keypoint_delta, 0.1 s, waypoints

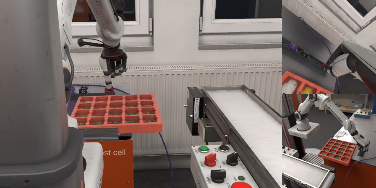R -142 398 1334, 0 100 0, -6 0 100, 0, tips 22 56 177, 23 78 178, 8 62 105, -14 57 94, -30 55 84. Base. Camera 1190, 0 31 95, 100 2 0

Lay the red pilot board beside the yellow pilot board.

R500490501499500498499500498t500503499i500496499m500500497r500500498l500501498 B500500500
